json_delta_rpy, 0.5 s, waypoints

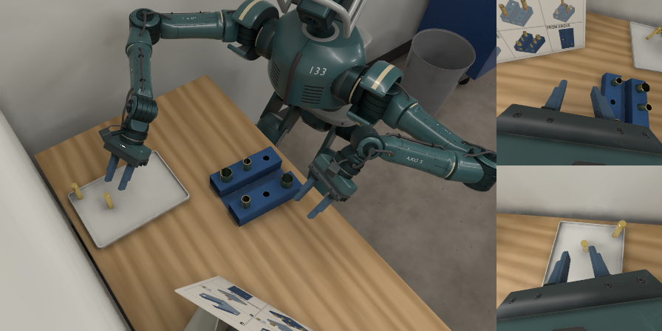R 647 -195 103, 67 6 -74, 9 -100 1, 36. L 427 248 173, 64 -23 -74, -34 -94 0, 46. Base. Camera 959 443 1099, -47 -33 -82, -62 78 4

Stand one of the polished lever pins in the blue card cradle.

{"right": {"position": {"x": 65.0, "y": -97.1, "z": -3.1}, "rotation": {"roll": -0.3, "pitch": 0.1, "yaw": -4.8}}, "left": {"position": {"x": 0.2, "y": 0.1, "z": -0.1}, "rotation": {"roll": 0.0, "pitch": 0.1, "yaw": 0.0}}, "base": {"forward": 0.0, "left": -0.3, "turn_left": 0.0}}
